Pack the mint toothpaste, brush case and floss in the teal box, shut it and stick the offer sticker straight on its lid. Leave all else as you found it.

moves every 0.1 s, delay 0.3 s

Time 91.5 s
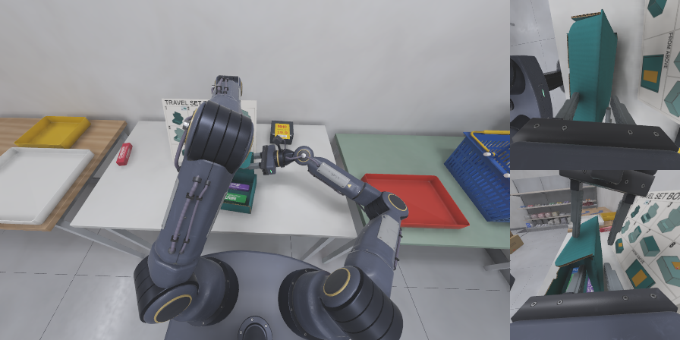C554 R487637359404528510511501599037e605635307 L477627360493596473519528594059e485550300

R499499494
R498499494500500500509
R499499495
R499500494500500500509
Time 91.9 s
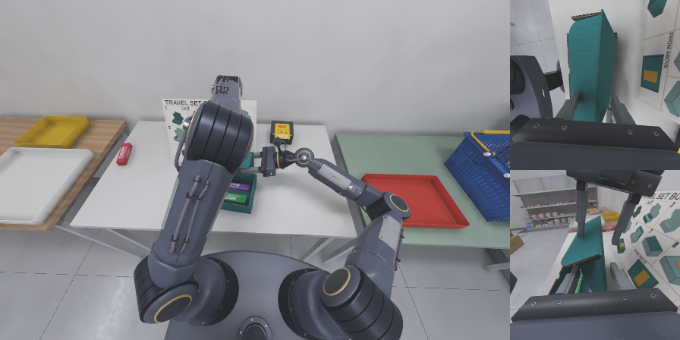C554 R487636357404527510511501599056e606635307 L477627360493596473519528594059e485550300

R499500494
R499499494500500500510
R499499494
R499499494
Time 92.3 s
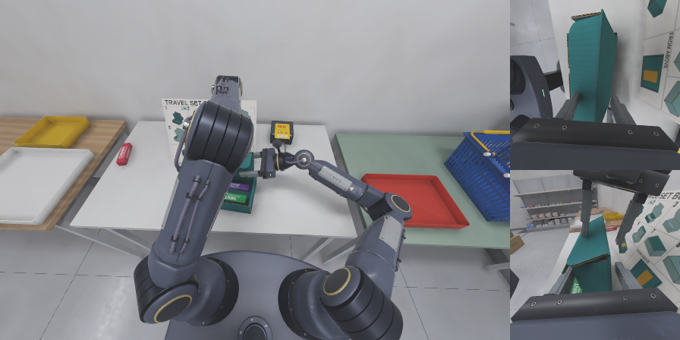C554 R486636354404527510511501599075e606635306 L477627360493596473519528594059e485550300

R499499495
R500500496
R506500496
R514499495
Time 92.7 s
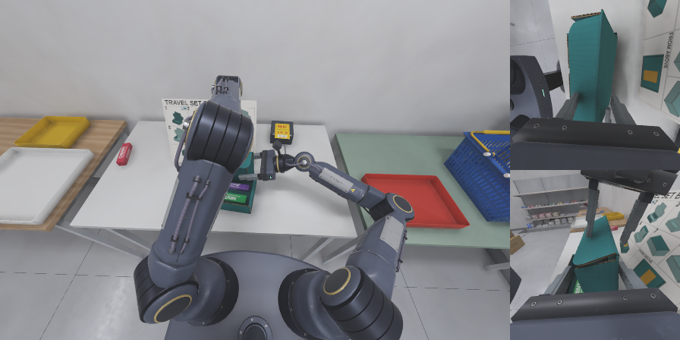C554 R486636352404527510511501599085e607634306 L477627360493596473519528594059e485550300

R523499494
R528499494
R531500495
R532500496501500500473
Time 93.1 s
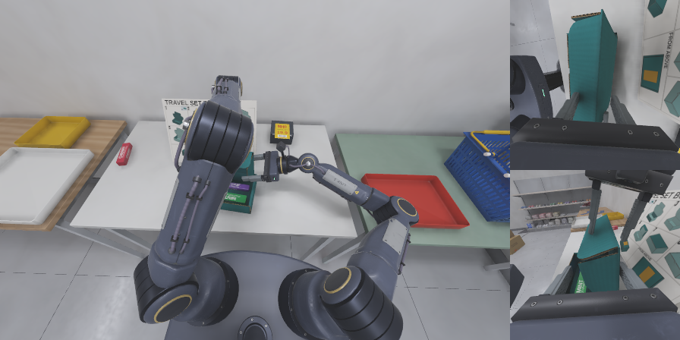C554 R490636351404527510511501599085e610635303 L477627360493596473519528594059e485550300

R527505501500501500500
R521511507500502500460
R515518513500502499460
R510522516500502499460
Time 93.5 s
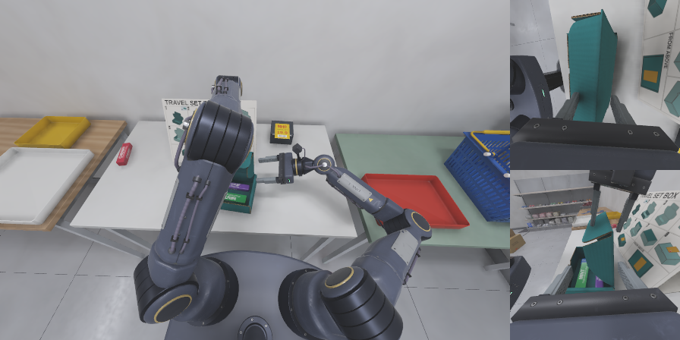C554 R503637349404527511511500599085e616638294 L476627360493596473519528594059e485550300

R506521516500502500471
R503518514500501500481
R502514511
R500509508
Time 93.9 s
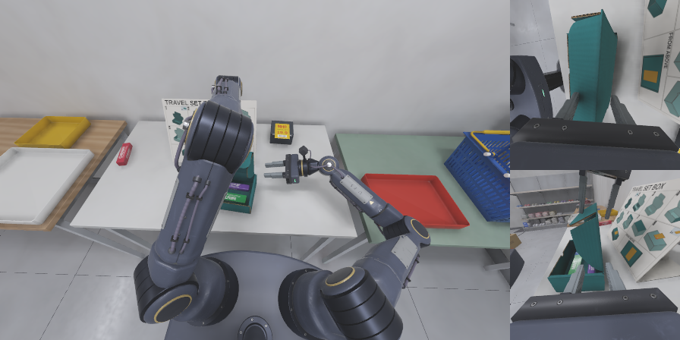C554 R510644355405528514514501599032e617643290 L476627360493596473519528594059e485550300

R500504504500501500500
hold
hold
hold
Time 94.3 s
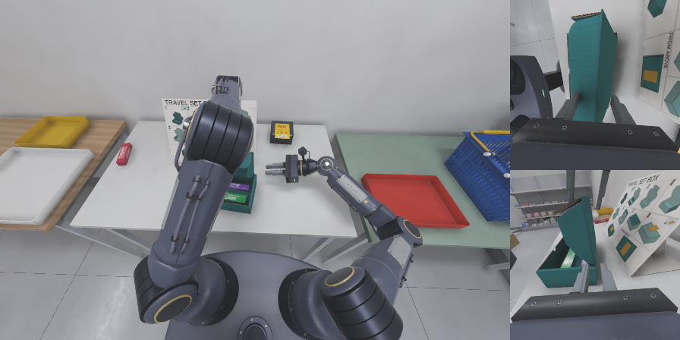C554 R511650360405527514515501599021e615647291 L476627360493596473519528594059e485550300

R498505503500498500496
R496512507500496500489
R492519510500494500500
R489521512501493499487
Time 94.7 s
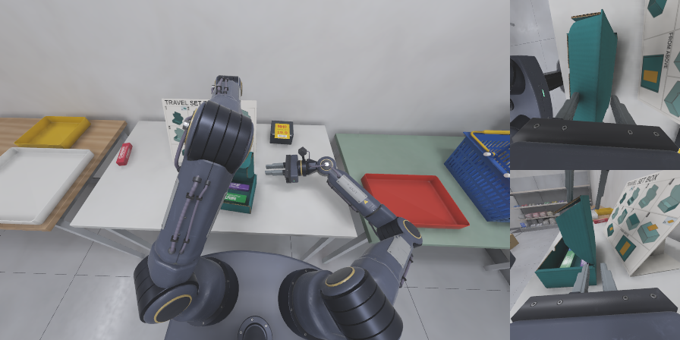C554 R511650360405527514515501599021e615647291 L476627360493596473519528594059e485550300

R484522511501491499500
R480520509500491500500
R475515506
R470510504
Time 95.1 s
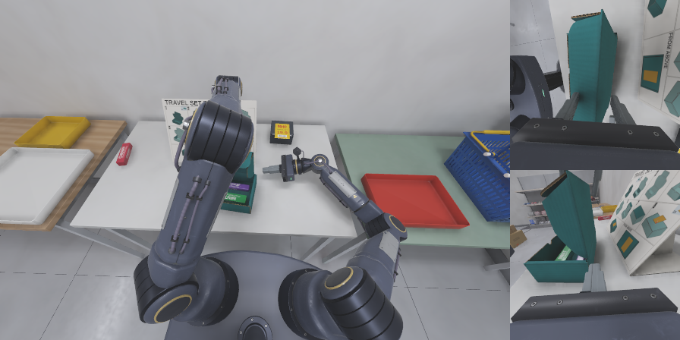C554 R507658365404528506506500600000e608651296 L476627360493596473519528594059e485550300

R469506502
R469505502
R472503501
R477501499
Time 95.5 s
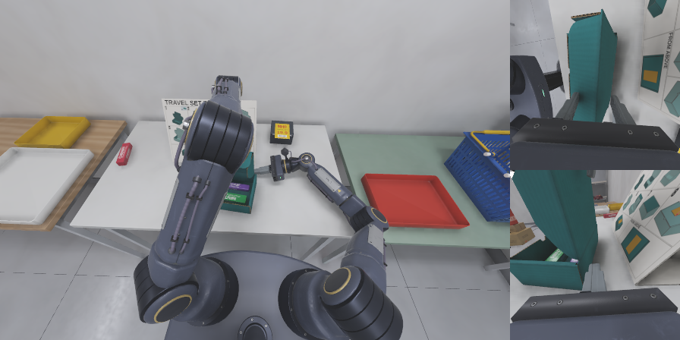C554 R496664367404527499499501600000e599653303 L477627360493596473519528594059e485550300

R483499497
R487499496 L500501499501499499500
L499501497502497499500e503499498
R498499498 L498502494503496499500
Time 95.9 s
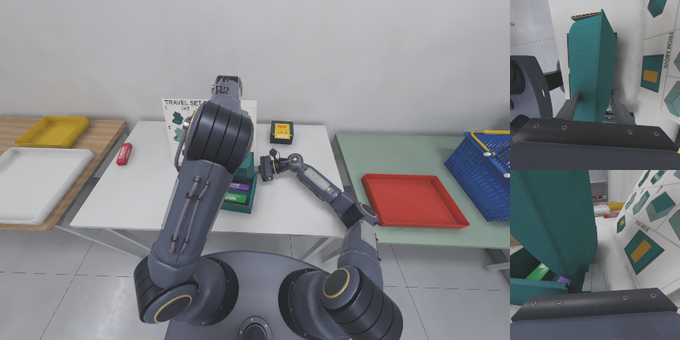C554 R485666368404527499499501600000e592654308 L477627360493596473519528594059e485550300

R500499499 L497503491505497499500
L497504488507498499500
L497506485509499499500
L497507483510500498500
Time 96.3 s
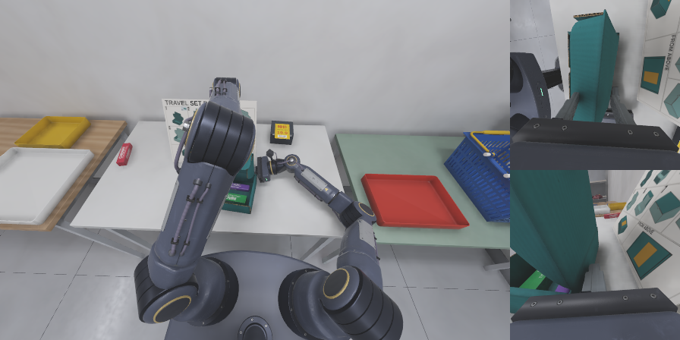C554 R483666367404527499500501600000e591654308 L476628358495597475516525595059e485549299

L497508483510500498500
L497510483510500499500
L497511484510500499500
L498512485510500498500
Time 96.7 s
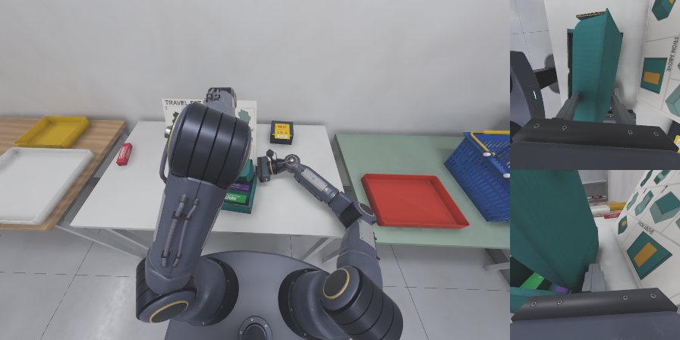C554 R483666367404527499500501600000e591654308 L475630352498599487516513598059e484543289

L498513486510500498500
L498514486509500498500
L498514486509499499500
L498515486509499499500
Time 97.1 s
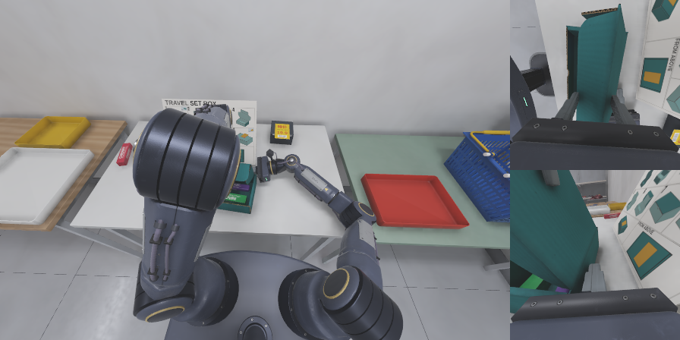C554 R483666367404527499500501600000e591654308 L474634346500600502516498599060e482538279

L498516488509500499500
L498514491508500498500
L498512493507500498500
L499511494506500499500
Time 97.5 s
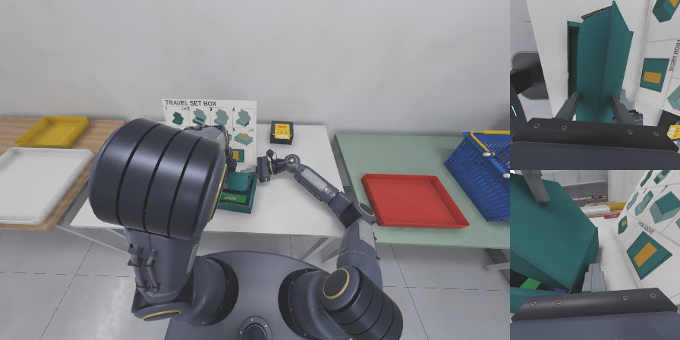C554 R483666367404527499500501600000e591654309 L473640341501599516515484598060e479535271

L499509495504500499500
L499506497503500500500
L499504498
hold
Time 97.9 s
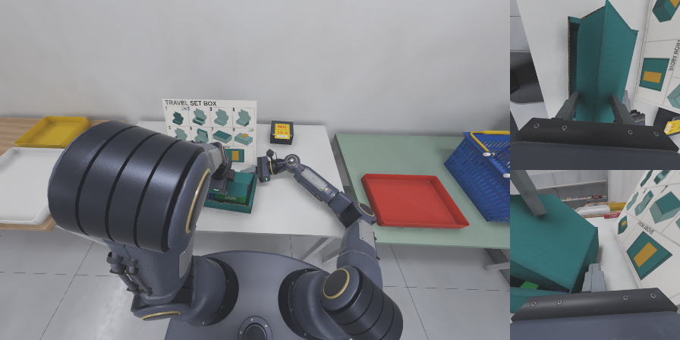C554 R483666367404527499500501600000e591654309 L473645338503597525515474596060e476533268

hold
L500500500
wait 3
R499500500
hold
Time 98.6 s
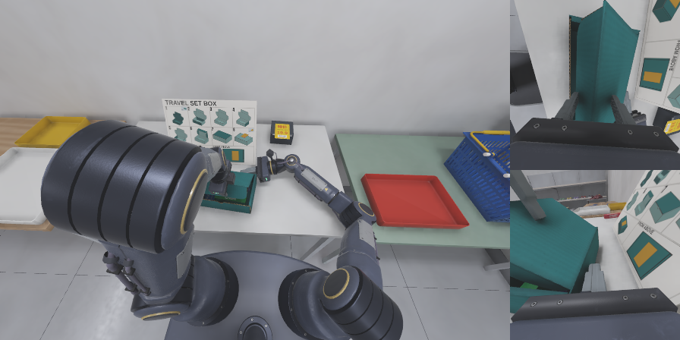C554 R483666367404527499500501600000e591654308 L473646337503596527515473595060e475533268

R500500499
hold
hold
L500502499502500499500
L500505498505500498500
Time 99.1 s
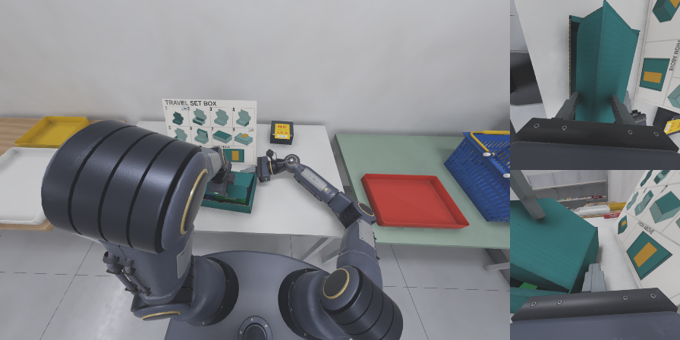C554 R483666367404527499500501600000e591654309 L473646337503596527515473595060e475533268

L500507496507500498500
L500508496507500499500
L500508497507500499500
L500508498508500499500
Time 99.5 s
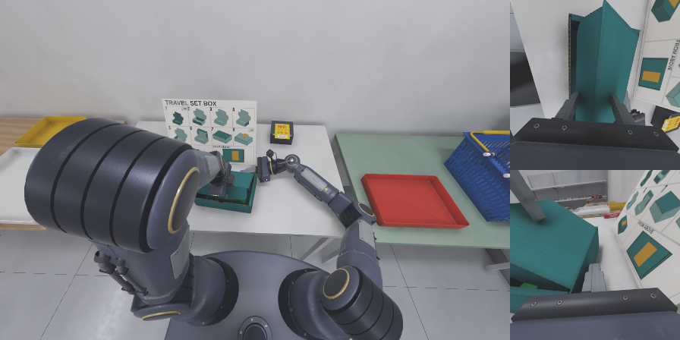C554 R483666367404527499500501600000e591654308 L473648337505595532515468594060e473533268

L499508497508500498500
L499507497507500498500
L499505498506500499500
L500504498504500500500
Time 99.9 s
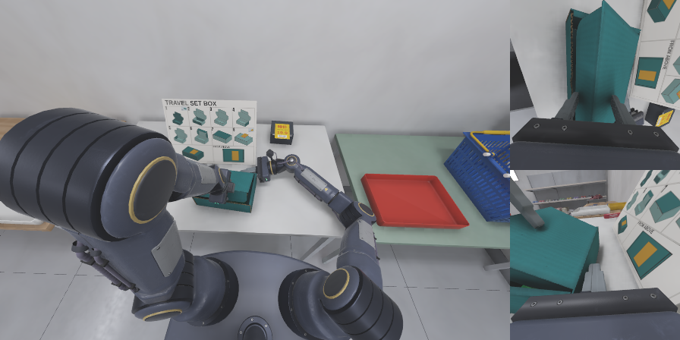C554 R483666367404527500500501600000e591654308 L473651336506590543514457589060e467532270

R499499499500499500500 L500502499502500500500
hold
hold
hold
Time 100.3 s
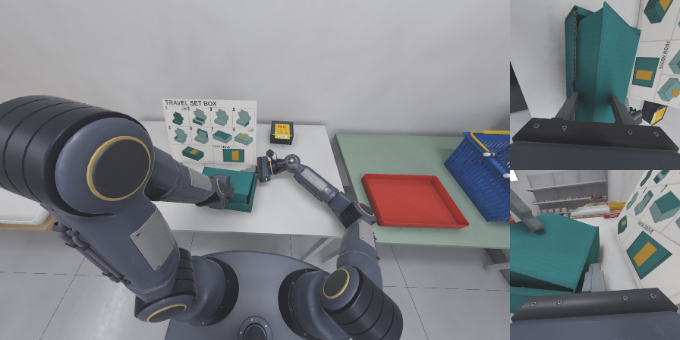C554 R483666367404527499500501600000e591654308 L473654335507587549514450586060e459531275

L499500498496500500500
L499500497492500501500
L500500496489500502500
L500501496487500502500e536506495
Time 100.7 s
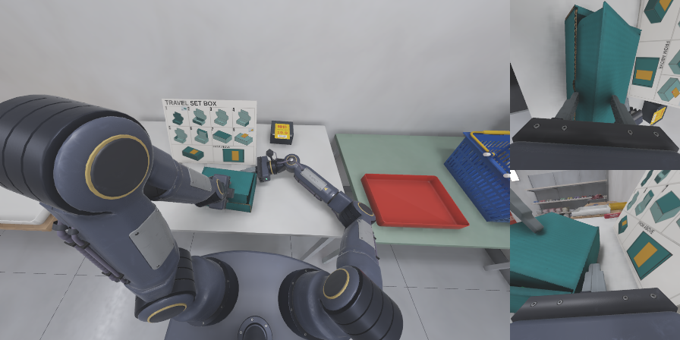C554 R483666367404527499499501600000e591654309 L472654335507587549513451586060e459531275

L500502496485500502500
L499503496484500503500
L499505495484500503500
L499506496485500502500
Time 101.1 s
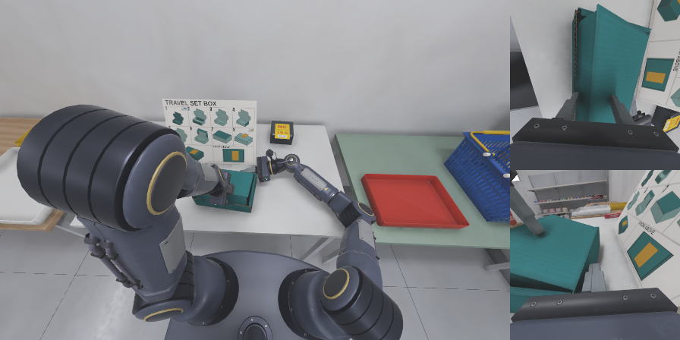C554 R483666367404527499499501600000e591654309 L472654334505594534514466593059e469532272

L499507496487500502500
L499507497489500502500
L499507497491500501500
L498507497494500501500
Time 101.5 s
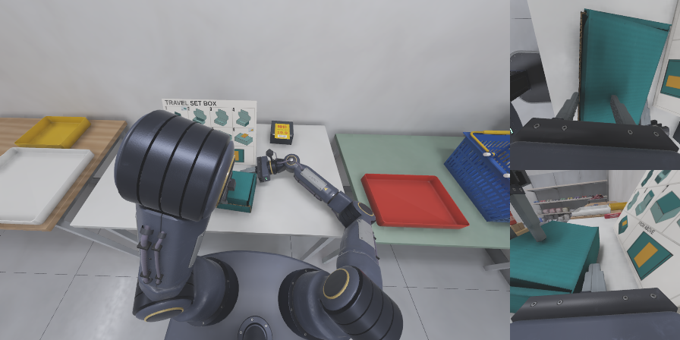C554 R483666367404527499499501600000e590654309 L472655333502599513515487598059e480537276

L499505498496500501500
R500500499 L499506498
L499507498
L499507498
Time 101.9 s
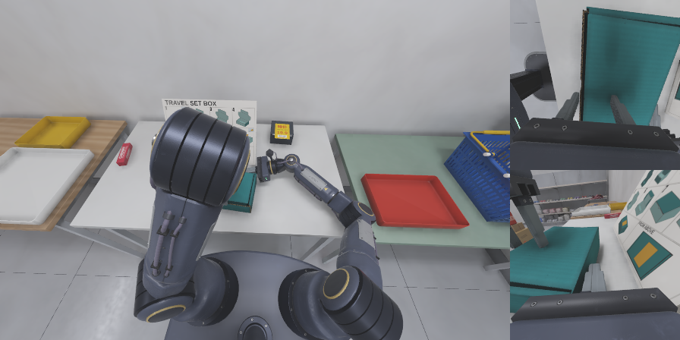C554 R483666367404527499499501600000e590654309 L472657332500600502516498599059e484540281

hold
hold
hold
hold
